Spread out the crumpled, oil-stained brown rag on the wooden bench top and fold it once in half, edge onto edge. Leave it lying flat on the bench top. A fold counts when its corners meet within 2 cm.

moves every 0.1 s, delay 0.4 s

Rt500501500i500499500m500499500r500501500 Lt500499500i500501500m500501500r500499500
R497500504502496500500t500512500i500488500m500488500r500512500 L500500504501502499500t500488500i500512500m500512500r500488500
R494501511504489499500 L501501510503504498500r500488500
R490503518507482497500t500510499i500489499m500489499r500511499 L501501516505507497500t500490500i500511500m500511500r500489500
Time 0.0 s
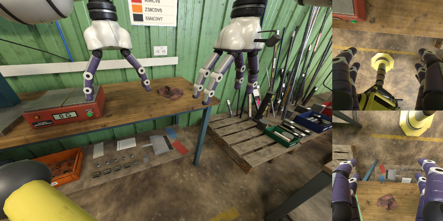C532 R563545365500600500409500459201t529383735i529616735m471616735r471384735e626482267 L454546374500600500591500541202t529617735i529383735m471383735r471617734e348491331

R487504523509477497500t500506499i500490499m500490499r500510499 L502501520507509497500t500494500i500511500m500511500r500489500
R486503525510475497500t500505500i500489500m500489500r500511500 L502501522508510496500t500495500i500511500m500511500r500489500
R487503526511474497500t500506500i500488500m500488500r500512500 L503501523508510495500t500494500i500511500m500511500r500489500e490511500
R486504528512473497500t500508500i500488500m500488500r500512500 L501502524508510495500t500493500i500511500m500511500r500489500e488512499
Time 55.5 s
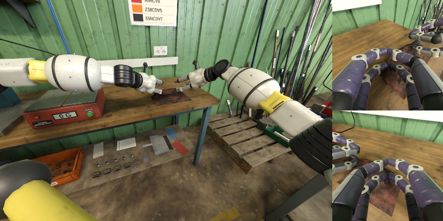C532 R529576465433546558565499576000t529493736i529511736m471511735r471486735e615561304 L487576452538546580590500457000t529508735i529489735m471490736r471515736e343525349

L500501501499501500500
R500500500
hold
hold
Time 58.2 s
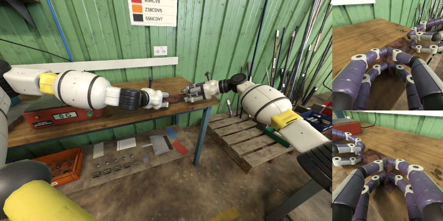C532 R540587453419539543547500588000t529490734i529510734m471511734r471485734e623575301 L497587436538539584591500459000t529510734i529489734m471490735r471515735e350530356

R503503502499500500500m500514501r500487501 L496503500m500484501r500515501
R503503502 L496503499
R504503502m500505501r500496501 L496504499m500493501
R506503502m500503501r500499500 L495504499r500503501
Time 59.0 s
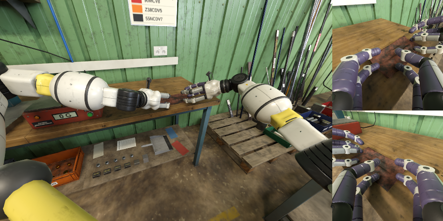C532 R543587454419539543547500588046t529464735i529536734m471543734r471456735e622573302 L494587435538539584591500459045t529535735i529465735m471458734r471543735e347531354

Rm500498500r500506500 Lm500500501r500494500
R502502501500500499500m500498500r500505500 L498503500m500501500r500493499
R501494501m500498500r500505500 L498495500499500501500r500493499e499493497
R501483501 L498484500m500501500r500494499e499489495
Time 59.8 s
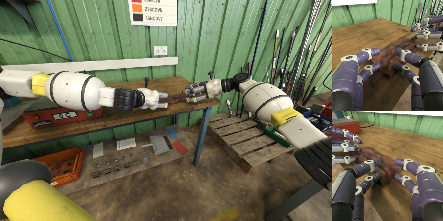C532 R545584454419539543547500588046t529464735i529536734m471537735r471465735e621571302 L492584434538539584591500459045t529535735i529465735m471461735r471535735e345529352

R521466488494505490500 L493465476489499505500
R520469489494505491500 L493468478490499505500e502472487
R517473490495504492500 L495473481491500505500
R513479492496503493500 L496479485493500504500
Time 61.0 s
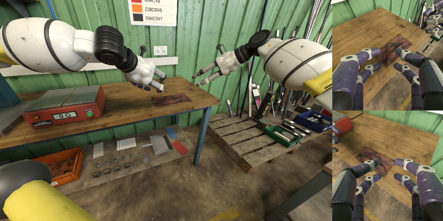C532 R560556447436562546559500581046t529464735i529536734m471536735r471464735e628542297 L487556418532562572591500459046t529535735i529465735m471464734r471535735e343510341

hold
hold
hold
hold
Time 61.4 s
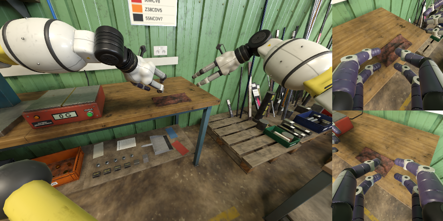C532 R560556447436562546559500581046t529464735i529536734m471536735r471464735e628542297 L487556418532562572591500459046t529535735i529465735m471464734r471535735e343510341

hold
hold
hold
hold
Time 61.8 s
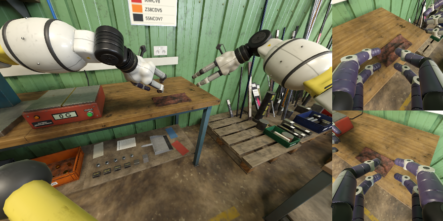C532 R560556447436562546559500581046t529464735i529536734m471536735r471464735e628542297 L487556418532562572591500459046t529535735i529465735m471464734r471535735e343510341

hold
hold
hold
hold
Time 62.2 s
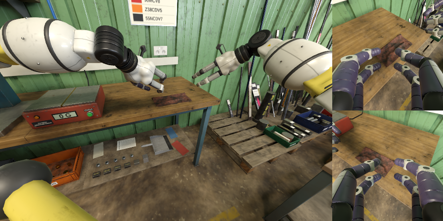C532 R560556447436562546559500581046t529464735i529536734m471536735r471464735e628542297 L487556418532562572591500459046t529535735i529465735m471464734r471535735e343510341

done
